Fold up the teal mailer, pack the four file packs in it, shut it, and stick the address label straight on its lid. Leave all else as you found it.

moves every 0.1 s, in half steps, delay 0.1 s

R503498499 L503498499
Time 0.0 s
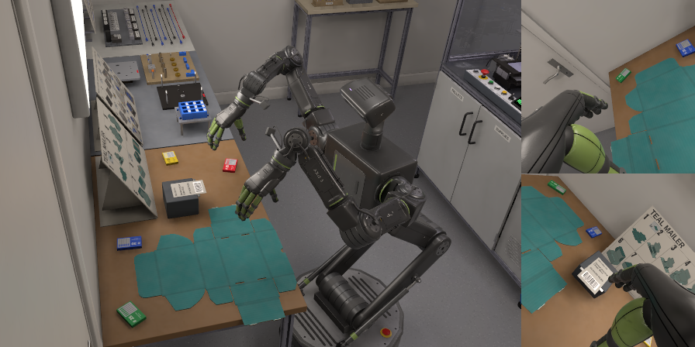C537 R485761652500600500414500448096t515488623i521606624m504606625r487607622l472604602e537721734 L510744549500600500586500552096t515512623i521394624m504394625r487393622l472396602e579745528

R503494499 L503496499
R503486499e500490500 L503488499e500490500
R503476499e500478500 L503476499e501478498
R503468499e500468500 L503466499e501468498
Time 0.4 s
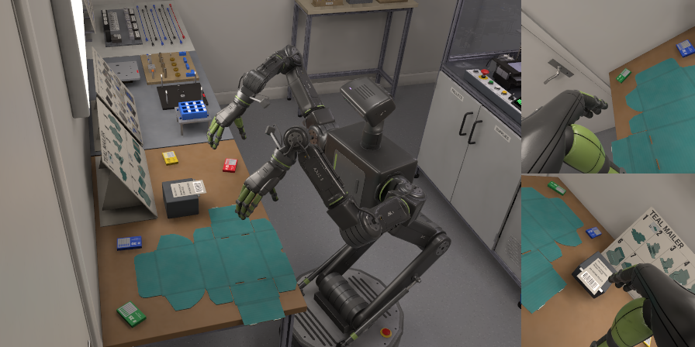C537 R485758652500600500414500448096t515488623i521606624m504606625r487607622l472604602e537719734 L510741549500600500586500552096t515512623i521394624m504394625r487393622l472396602e579742528

R503460499e500462500 L504460498e500462500
R503450499e501456498 L504452498e499456502
R503446499e501454498 L503446499e498452503
R504450498e501456498 L503450499e499454502
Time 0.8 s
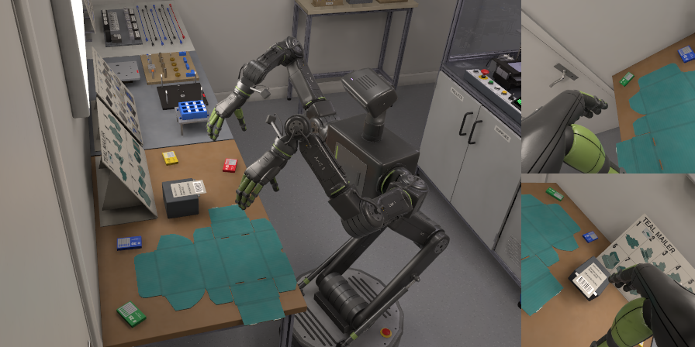C537 R485748652500600500414500449096t515488623i521606624m504606625r487607622l472604602e537709734 L510731549500600500586500552096t515512623i521394624m504394625r487393622l472396602e579732529

R504454498e501458498 L503456499e500458500
R503460499e500462500 L503462499e501462498
R503460499e500462500 L504460498e501462498
R503460499e500462500 L506460499e501462498
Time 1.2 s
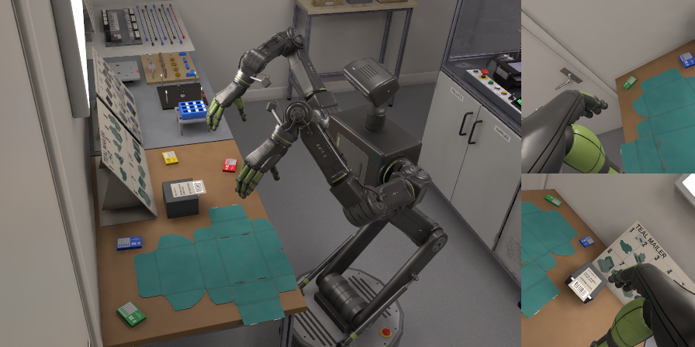C537 R485739652500600500414500448096t515488623i521606624m504606625r487607622l472604602e537700734 L510722549500600500586500552096t515512623i521394624m504394625r487393622l472396602e579723529

R503462499e500462500 L504460500e500464500
R504460500e500462500 L503458499e500462500
R504458500e499460502 L503458499e500462500
R503456499e500458500 L503458499e501460498
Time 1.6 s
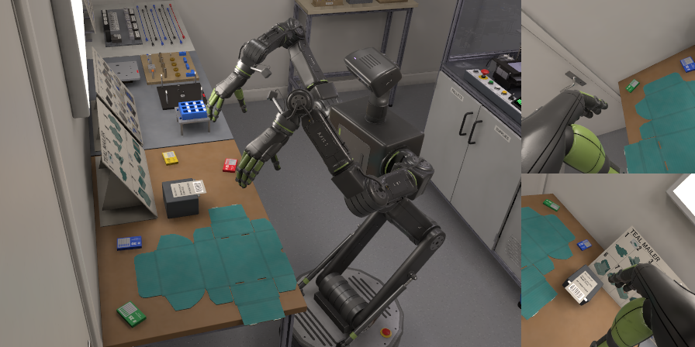C537 R485730652500600500414500448096t515488623i521606624m504606625r487607622l472604602e537692734 L510713549500600500586500552096t515512623i521394624m504394625r487393622l472396602e579714529

R504458498e498458499 L503458499e500460500
R504456498e498458499 L504456498e500460500
R503454499e500458500 L506456499e500458500
R503456499e500458500 L504458500e501460498
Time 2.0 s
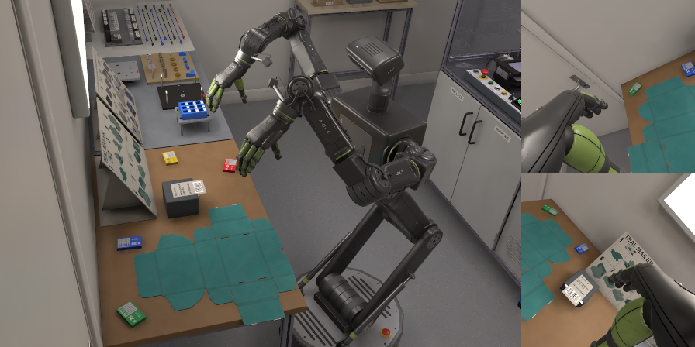C537 R485721652500600500414500448096t515488623i521606624m504606625r487607622l472604602e537682734 L510704549500600500586500552096t515512623i521394624m504394625r487393622l472396602e579705529

R504458500e500458500 L504458500e500460500
R504458500e500460500 L503458499e500460500
R503458499e498460499 L503458499e500460500
R504460498e498460499 L503460499e501462498
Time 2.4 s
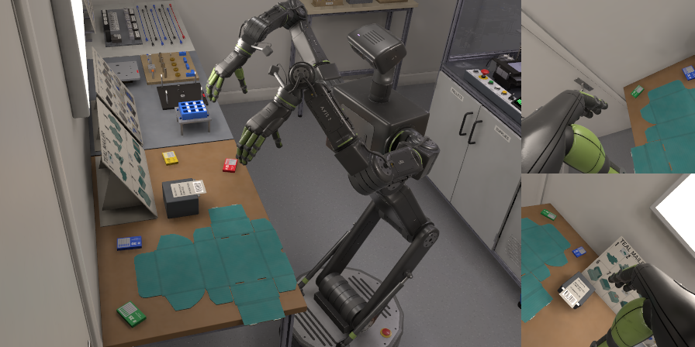C537 R485712652500600500414500448096t515488623i521606624m504606625r487607622l472604602e537673734 L510695549500600500586500552096t515512623i521394624m504394625r487393622l472396602e579696529

R504464498e497462501 L504466498e499466497
R503472499e497468501 L504474498e500474496
R503482499e499480502 L506482499e501482498
hold
